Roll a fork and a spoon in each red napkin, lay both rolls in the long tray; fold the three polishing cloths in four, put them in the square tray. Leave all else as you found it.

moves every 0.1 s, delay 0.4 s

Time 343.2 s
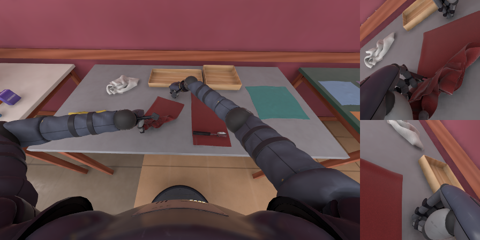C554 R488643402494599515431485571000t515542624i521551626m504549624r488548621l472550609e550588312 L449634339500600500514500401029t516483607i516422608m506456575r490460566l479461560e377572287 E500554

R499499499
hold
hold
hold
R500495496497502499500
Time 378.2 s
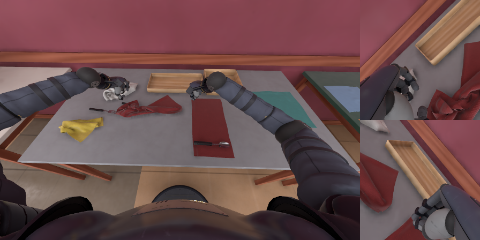C554 R516619373497600508460492591000t515544623i521552626m504549625r488551622l472553609e592590301 L424614376502600508480509402018t517476606i517430608m506457574r490459566l478461559e371559283 E500554

Lt501518516i501479516m498485534
Lt501529515i504471513m499463546
Lt498528508i505479506m501443536
Lt499517501i506491500m502454516
Lt498507499i504496499m501473502
Lt499503499
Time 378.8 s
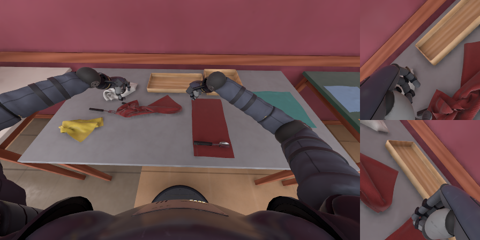C554 R516619373497600508460491591000t515544623i521552626m504549625r488551622l472553609e592590301 L424614376502600508480509402042t518488620i517412623m505450600r490459566l478461559e371559283 E500554

hold
Ri499494498 Li500499500
Rt501499501i500504501m500503501r500499499
Rt500481504i501518503m500519504r501490490l502498498
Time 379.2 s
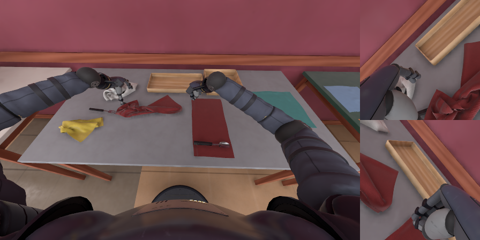C554 R516619373497600508460491591000t515544623i521552626m504549625r488551622l472553609e592590301 L424614376502600508480509402096t516511623i524396625m506396626r490459566l478461559e371559283 E500554

Rt498459503i502540501m499539504r503483470l509485483
Rt501457501i502543498m502546500r503489455l509483464
Rt501465497i501529497m503531498r501500461l503492458
Rt501479496i500516497m502515498r499506478l499501472
Ri500508498m501509498l499503489
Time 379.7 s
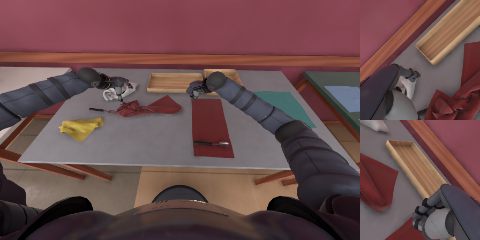C554 R516619373497600508460491591002t515539625i522558628m504555626r488547618l473552609e592590301 L424614376502600508480509402096t516512623i524395625m506394626r490459566l478461559e371559283 E500554

Rr499501497
Rl500500498
Rt500503501i500495501m500497499l500501497 L501500501t499491502i500504501m500504500
R497502499500501500500t500512501i500486501m500489499 L508502504500496500500t499483502i500512501m500512500
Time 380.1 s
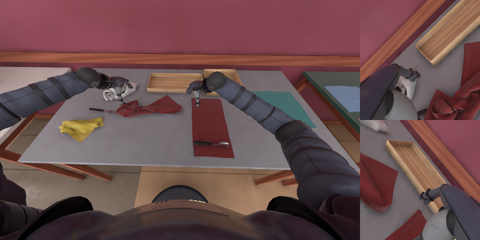C554 R516619373497600508460491591094t515492624i523602626m506600627r491539569l479537564e592590301 L424614376502600508480509402096t516512623i524395625m506394626r490459566l478461559e371559283 E500554

R493505499499503501500t500516502i500486501m500489500 L517504508499492499500t500484501
R490507499498504501500t500512500i500489500m500488500 L525506513499488499500t500489500i500507499m500511500e518503524
R488509500498504501500t500510499i500490499m500488500 L529508516498485499500t500490500i500507499m500511500e524505529
R487510500498504501500t500510500i500490500m500488500 L531508517498485499500t500488500i500509500m500512500e528505531
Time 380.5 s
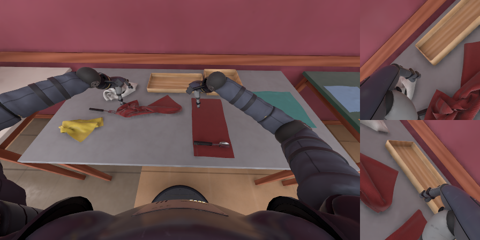C554 R516619373497600508460491591096t515488623i523604625m506605626r490540566l479538561e592590301 L424614376502600508480509402096t515510623i524397625m506395626r490459566l478461559e371559283 E500554

R487509499498505500500t500503500i501500500m500499500 L532508517499485499500t500495500i500511500m500512500
R487508498498505500500t500508500i500498500m500497500r500501498l500500499 L531506517499484499500t500497500i500510500m500505500
R487508499498505501500t500503500i500497500m500496500r500501500l500499500e488502504 L531507516498484499500t500498500i500504500m500505500
R487508499498504501500t500503500l500500501 L532508516498485499500i500503500
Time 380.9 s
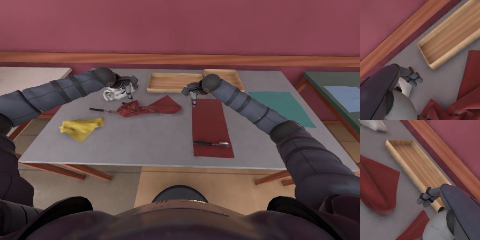C554 R512622373496600506465493593067t515505624i523586626m506589625r490540566l479539560e588592302 L434617381502600507498507400067t515492625i523410626m506410626r490459566l478461559e379561293 E500554

R487508499498504501500t500502500i500499500m500499500r500500501l500500501 L532508517499485499500t500501500m500501500
R487509499498505501500t500507499i500497499m500498499r500500499l500501498 L531507517499485499500t500496499i500504499m500503499r500500499
R487509499498504501500t500501500i500498500m500498500r500499500l500500499 L530508516499485499500t500498500i500501500m500501500r500501500
R489511499498503500500t500498500i501500500m500499500 L527515516500486499500
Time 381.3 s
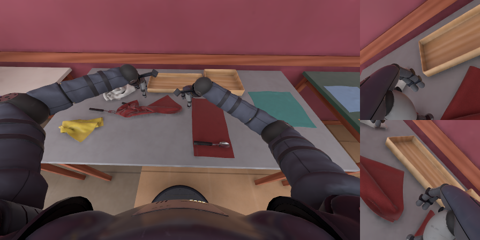C554 R506626373495600503472496596053t515514624i524582625m506582625r490540565l479539559e582594303 L448620389503600504522504402049t515485625i523422626m506421626r490459566l478461559e394564306 E500554

R490512499499503500500i500501500r500500501l501500501 L523521516500487499500r500500501
R492513500i500501500 L520525516500488499500
R494514500500501501500 L518525515501490499500
R496511499 L514520510501492500500
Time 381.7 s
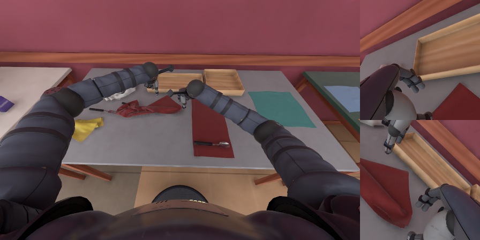C554 R500630372494600500479499598046t515518624i524578625m506579625r490540565l478539559e576596304 L462624396504600503544501410043t515482624i523425625m506424625r490460565l478461559e413567315 E500554

R498507499500500500500 L509513507502495500500
L503506503501498500500
R500501500 L500502501
hold
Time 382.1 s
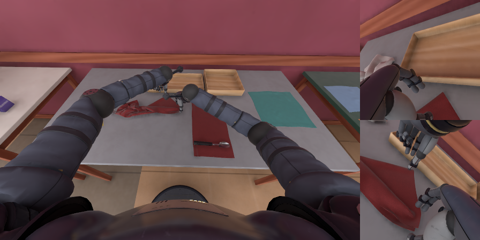C554 R497636372493600499482500598050t515514624i524579625m506579625r490540566l479539560e572598304 L471634403505600503560499420044t515483625i524424626m506424626r490460566l478461559e434573318 E500554

R500500500
R500500500
R499502501 L499502499
R498505501 L499504499
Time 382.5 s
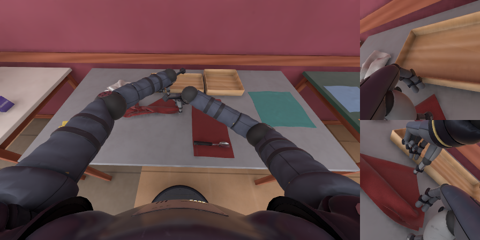C554 R496638372493600499482500598050t515514624i524579625m506579625r490540566l479539560e571599303 L474638405505600504563500423044t515483625i524424626m506424626r490460566l478461559e441574318 E500554

R498507502 L500507499
R498508503 L500508499e501501499
R497509503 L500509498e500501499
R496508502 L500508498
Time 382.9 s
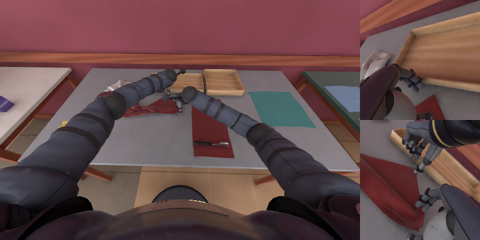C554 R496638372493600499482500598050t515514624i524579625m506579625r490540566l479539560e571599304 L474638405505600504563500423044t515483625i524424626m506424626r490460566l478461559e441574318 E500554

R497506502 L499506499
R499503502 L499504499
R500502501
hold
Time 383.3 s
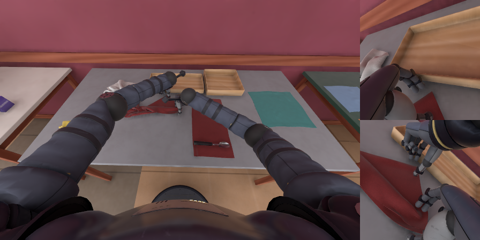C554 R495642373493600499482500598050t515514624i524579625m506579625r490540566l479539560e569600303 L473642404505600504563500423044t515483625i524424626m506424626r490460566l478461559e441575318 E500554

Rm500501501 Lm501500500
hold
Rm500502501
Rt500505500i500495500m500496501 Lt500494500i500506500m500505500
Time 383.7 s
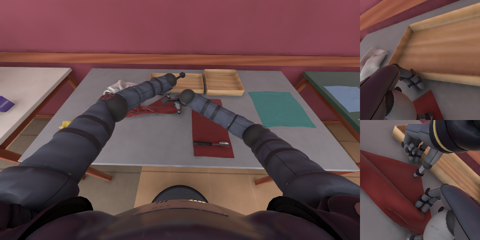C554 R494644374493600499482500598049t515514624i524579625m506578625r490540566l479539560e568600303 L473643404505600505563500423043t515482625i524424626m506424625r490460566l478461559e442576318 E500554

hold
Rt500505500i500495500m500495500 Lt500494500i500506500m500505500
Rt500504500i500495500m500495500 Lt500494500i500506500m500505500
Rt500504500i500495500m500495500 Li500506500m500505500
Rt500504500i500495500m500495500 Lt500493499i500507499m500505500
Rt500504500i500495500m500495500 Lt500492499i500507499m500505500
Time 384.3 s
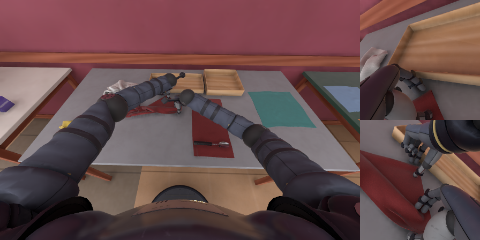C554 R494643374493600499482499598042t515518624i524575625m506576625r490540566l479539560e568600303 L473643404505600504563500423035t515479625i523429626m507428625r490460566l478461559e442576318 E500554

Rt500504500i500495500m500494500 Li500506500m500505500
Rt500504500i500495500 Lt500498499m500505500
Rt500504500i500495500m500499499 Li500504500m500505500
Rt500504500i500495500 Li500506500m500505500
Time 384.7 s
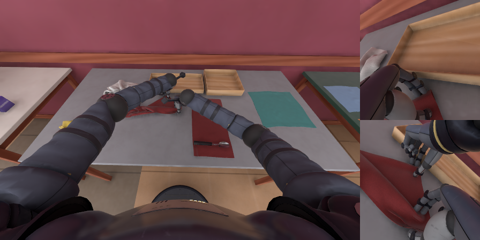C554 R494643375493600499482499598033t515523624i524569625m506572626r490540566l479539560e568600304 L474643404505600504563500423025t515476625i524437625m507434625r490460566l478461559e442576318 E500554

Rt500504500i500495500 Lm500505500
Rt500504500i500494500 Li500506500m500505500
Rt500504500i500494500m500500501 L500502500i500506499m500505500
Rt500504500i500494500 Li500506498m500505500
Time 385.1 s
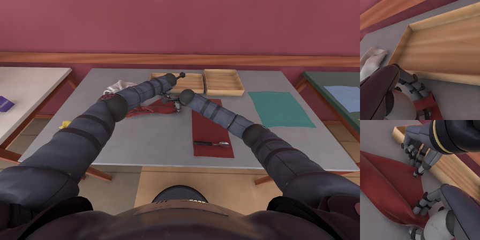C554 R494643374493600499482499598024t515528624i524563625m507571625r490540566l479539560e568600303 L473643404505600504563500423019t515476624i524443625m507441625r490460566l478461559e442576318 E500554

Rt500504500i500493499 Li500504499m500505500
Rt500504500i499492499 Lm500505500
Rt499504500i499494499 Lt500497500i500498501m499500500
Rt499504500i499494499 Lt500491499i499501499m499502499r500500499
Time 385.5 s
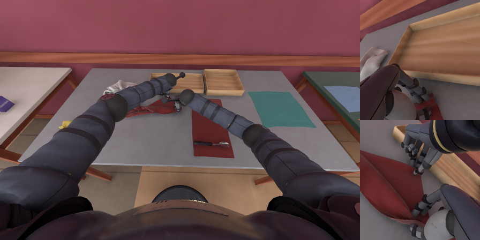C554 R494643374493600499482499598016t515532624i524557626m507570625r490540566l479539560e568600303 L473644404505600504563500423010t515474624i524451625m507447625r490460566l478461559e442576318 E500554

Rt500505500 Lt501487497i498504498m499503498r500500497l501500497
Rt500506500 Lt501487497m500504498
Rt501507500 Lt501491498r500500497
Rt501508499 Lr500500497l501500498
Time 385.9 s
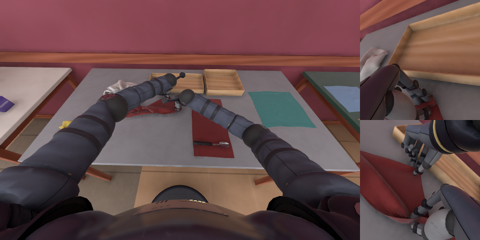C554 R494643374493600499482499598008t515537625i524550626m507570625r490540566l479539560e568600303 L473644404505600504563500423007t515473624i524452625m506451625r490460566l478461559e442576318 E500554

Rt502508497i499496499m499497499r500500499 Ll500500498
Rt502512496i498494498m499494499r500500497l500500498 Li499503499m500502499r500500497l500500498
Rt503514495i498493497m500493498 Lt501492498l500500498
Rt503512496m500495499r500500497l501500497 Lr500499497l500499498
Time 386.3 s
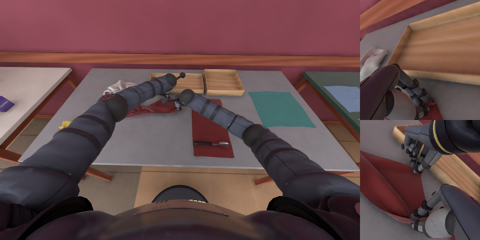C554 R494643374493600499482499598006t514539626i524548625m507571626r490540566l479539560e568600303 L473644404505600504563500423000t515468623i523454624m506454623r490460563l479461556e442576318 E500554

R501500500r500500497 L499499500l500499498
R501496500r500500497l501501498 L498497499t501491498i499503499m499503500r500499498l500499498
R501492500r500500497l500500498 L497493498i499504499r500499498
R501490500r500500497l500500498 L497489497l500499499
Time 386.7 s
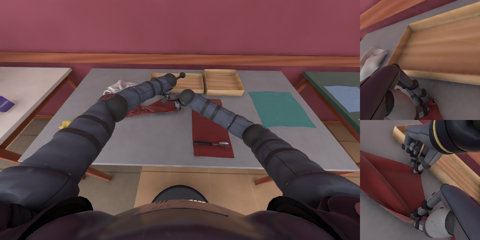C554 R494643374493600499482500598000t512543624i525548625m507568625r490540564l479539558e568600303 L473644404505600504563500423000t515468624i523454624m506454623r490460559l479460554e442576318 E500554

R501489500l500500498 L498488496t500491498m500503498r499499499
R501488500r500501497l500501498 L498489496r499498499
R501489501l500501498 L498489497
R501489501 L497489497
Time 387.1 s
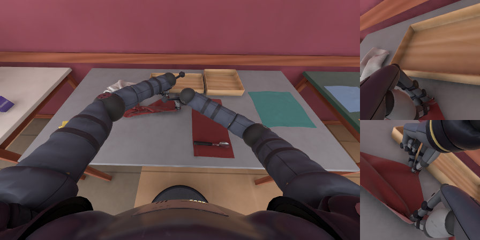C554 R494641374493600499482500598000t511544624i524546624m506565624r490540560l479540555e568600303 L473642403505600504563500423000t515467624i523454624m506455624r490459557l478459551e439576317 E500554

R501491500r500501499l500501499e503493504 L498491497
R501493500l500501499e502495503 L498494497
Rr499501499e500498501
Rr499501499 L500499500
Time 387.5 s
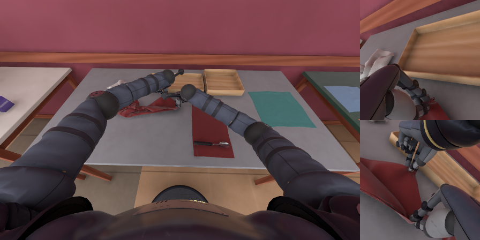C554 R495637374493600499482500598000t511544624i524546624m506565624r490541557l478541552e569598304 L471636402505600504563500423000t515466624i523453625m506454624r490457556l478458551e435574318 E500554

Rr500502499
R500500500
hold
R500499500
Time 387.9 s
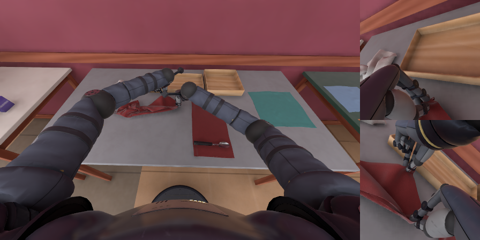C554 R495634375493600499482500598000t511544624i524546624m506565624r490542556l478542551e570597305 L471635401505600504563500423000t515466624i523453625m506454624r490457556l478458551e432573318 E500554

R499494499501499500500 L497495497502501499500
R498488499502498500500 L494489492503503499500
R497482498503498500500 L489484488504505498500
R497477497504497500500 L487480486505506498500e461491493
R497475498504496500500 L486478485505506498500e461489491
R497475498504496501500 L487479484505506498500e464491489
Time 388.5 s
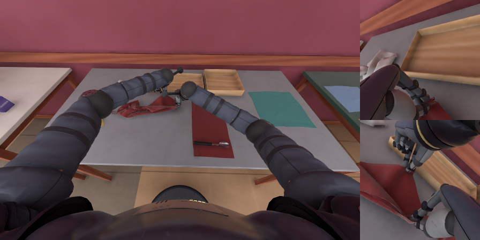C554 R495633374493600500481499598000t511544624i524546624m506565624r490543556l478542551e570596305 L470633400506600506562501422000t516466624i523453625m506454624r490457556l478458551e430573318 E500554

R497474498504496501500 L486478485505507497500
R497475498504496501500 L486479485505507497500
R497475497504497500500 L486479484505507498500
R497475497505497500500 L486479484505506498500
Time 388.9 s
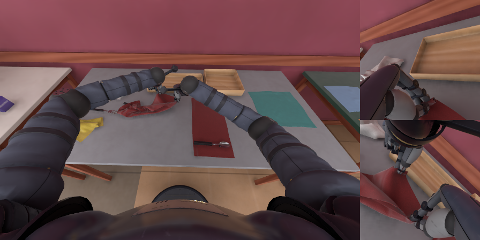C554 R493622374493600505476493597000t511544624i524546624m506565624r490543556l478542551e571594307 L465624394509599513555506417000t516466624i523453625m506454624r490457556l478458551e414569315 E500554

R497475498505497501500 L487478485505506498500
R497475498505498501500 L488478486506507498500
R497474498506498500500e502489505 L489476488506506498500e477490483
R497475498506499500500e502488505 L492474490507505499500e481489486
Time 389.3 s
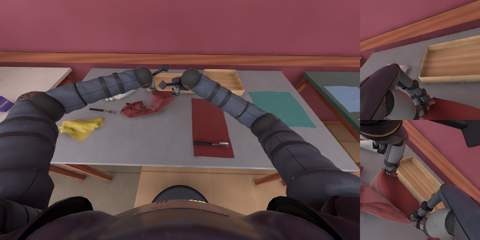C554 R492611373491599511471487595000t511544624i524546624m506565624r490543556l478542551e573590308 L459614387515597520546511412000t516466624i523453625m506454624r490457556l478458551e399566308 E500554

R498475499506499500500 L494473491507504499500e484490487
R498475499506499500500 L495473492507504499500
R498475498506499500500 L495472492507504500500
R497475498506499500500 L494473492507504500500
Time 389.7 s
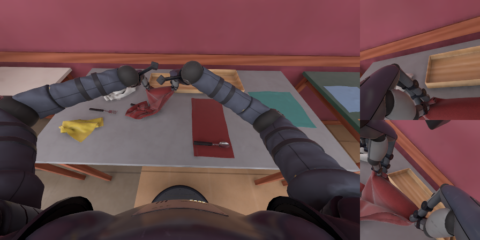C554 R491600372490598520468478592000t511545624i524546624m506565624r490543556l478542551e574587310 L454604382520594528539519410000t516466624i523453625m506454624r490457556l478458551e388563301 E500554

R497475498506499500500 L494472492507504500500
R497475498506500500500 L495472492508504500500
R497476498506500501500 L495473492508503500500
R497475498506499501500 L495473492507503499500e488491486
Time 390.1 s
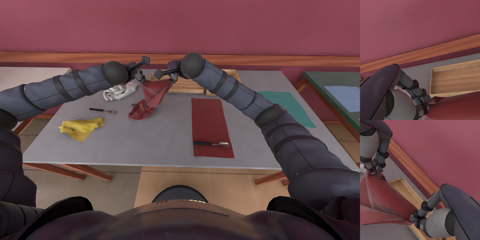C554 R489589372490595529466470589000t511545624i524546624m506565624r490543556l478542551e573582312 L451591378522590537533529410000t516466624i523453625m506454624r490457556l478458551e381559295 E500554

R498475498506499500500 L495473492507504499500
R498476498506499500500 L495473493507504500500
R497481499505499500500 L496478494506503500500
R498487499503500500500 L497485496504502500500
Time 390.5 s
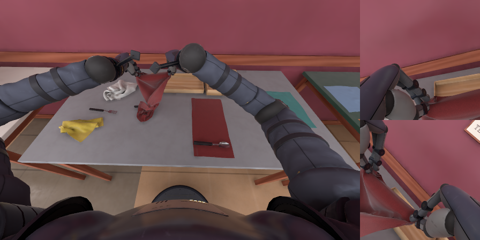C554 R488577372489592537466461586000t511545623i524546624m506565624r490543556l478542551e572579314 L449579375524585546529539413000t516466624i523453625m506454624r490457556l478458551e376556289 E500554

R500493500502500500500 L499493498
hold
hold
hold
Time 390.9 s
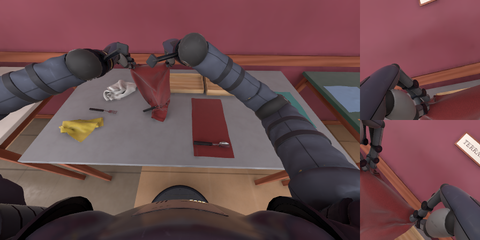C554 R487568372489589545465454582000t511545623i524546624m506565624r490543556l478542551e572575315 L447568373527580553524548415000t516466624i523453625m506454624r490457556l478458551e372553284 E500554

hold
R500494498501500500500 L500494499502500500500
R501488497503500500500 L501488497504500500500
R502483496504500500500e503490502 L502483496505500500500
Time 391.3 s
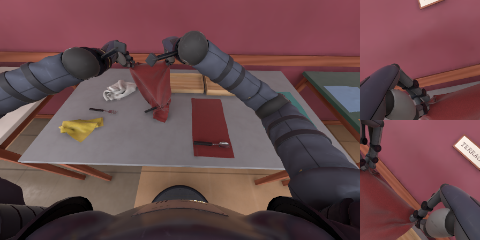C554 R487567372488588546465453581000t511545623i524546624m506565624r490543556l478542551e571574316 L447567372528580553524548416000t516466624i523453625m506454624r490457556l478458551e371553283 E500554

R503480495505500500500 L502480495505501500500
R503479495506500500500 L502479495505501500500
R503479495506500500500 L502479495506500500500
R502478495505500500500 L502479496506500500500
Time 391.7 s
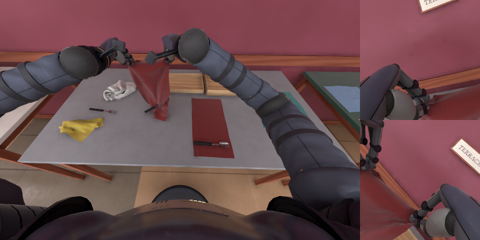C554 R487563371488587548465451580000t511545623i524546624m506565624r490543556l478542551e571573316 L447564372528578556524551417000t516466624i523453625m506454624r490457556l478458551e371553283 E500554

R502479496505500500500 L501479496505500500500e499492498
R502479495506500500500 L501479495505500500500
R503479495506500500500 L502479495506500499500
R503479495506500499500 L502479495506500499500
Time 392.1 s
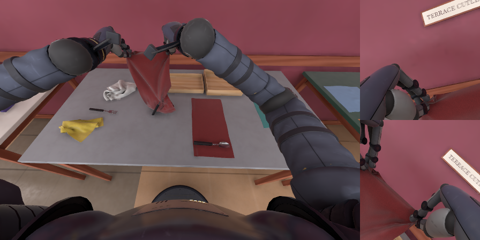C554 R488554369488582556465444575000t511545623i524546624m506565624r490543556l478542551e573569317 L448554370528573563523558422000t516466624i523453625m506454624r490457556l478458551e370551282 E500554

R502480496505500499500 L502480496505500500500
R502484497504500500500 L501484497504500500500
R501490498503500500500 L501490498503500500500
R501495499 L501495499
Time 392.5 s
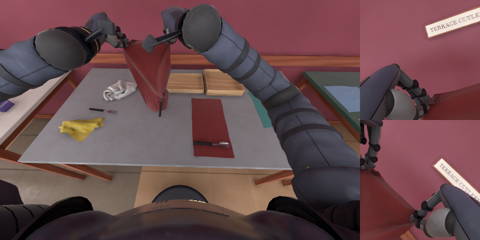C554 R489544367489577562465438570000t511545623i524546624m506565624r490543556l478542551e573565317 L449544368529567569524564427000t516466624i523453625m506454624r490457556l478458551e370549282 E500554

hold
hold
hold
hold
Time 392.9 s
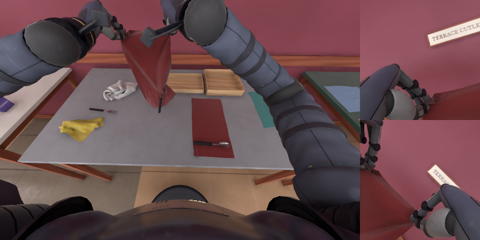C554 R490538366489574567464434566000t511545623i524546624m506565624r490543556l478542551e573562318 L449538367529563572524568431000t516466624i523453625m506454624r490457556l478458551e370548282 E500554

hold
hold
hold
hold
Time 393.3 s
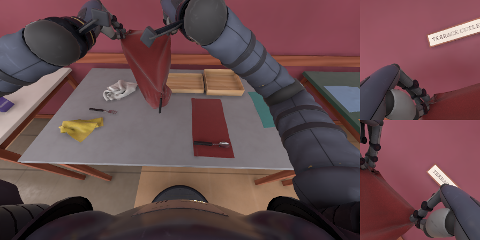C554 R490538366489574567464434566000t511545623i524546624m506565624r490543556l478542551e573562318 L449538367529563572524568431000t516466624i523453625m506454624r490457556l478458551e370547282 E500554

hold
hold
hold
hold
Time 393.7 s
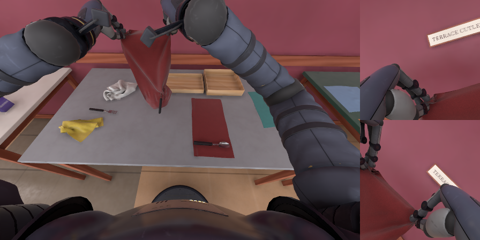C554 R490538366489574567464434567000t511545623i524546624m506565624r490543556l478542551e573562318 L449538367529563572524568431000t516466624i523453625m506454624r490457556l478458551e370547282 E500554

hold
hold
hold
hold
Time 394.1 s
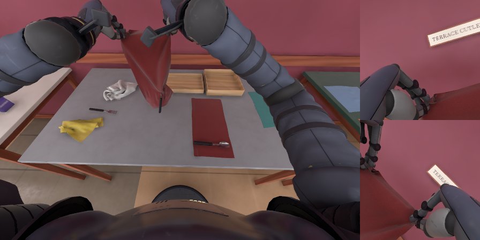C554 R490538366489574567464434567000t511545623i524546624m506565624r490543556l478542551e573562318 L449538367529563572524568431000t516466624i523453625m506454624r490457556l478458551e370547282 E500554

hold
hold
hold
hold
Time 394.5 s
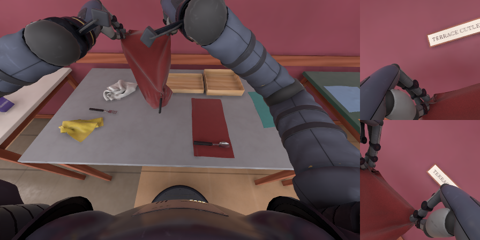C554 R490538366489574567464434567000t511545623i524546624m506565624r490543556l478542551e573562318 L449538367529563572524568431000t516466624i523453625m506454624r490457556l478458551e370547282 E500554

hold
hold
hold
R493500495e496495502 L491500497500501500500
R484500490500501499500 L482500493500503500500e487500476
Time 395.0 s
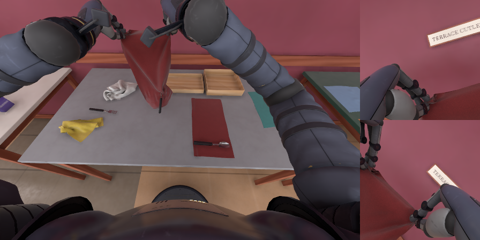C554 R490538366489574567464434567000t511545623i524546624m506565624r490543556l478542551e573562318 L449538367529563572524568431000t516466624i523453625m506454624r490457556l478458551e370547282 E500554

R476500486500502497500 L474500490500505500500
R472499483500502497500 L469500488500506500500
R471501482499502497500 L467502487500506500500
R472500483499502497500 L468501488500506500500
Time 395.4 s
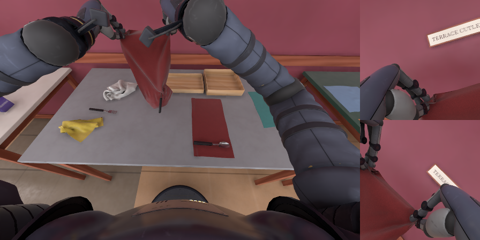C554 R489538365489574567464434567000t511545623i524546624m506565624r490543556l478542551e572560318 L448538367529563572523568431000t516466624i523453625m506454624r490457556l478458551e369547280 E500554

R472501483499502496500 L469501489500506500500
R472500482500502497500 L468501489500506500500
R471500482500502497500e473477499 L467501489500506500500e497500478
R471501483499502497500e477466497 L467501489500506500500e497501466
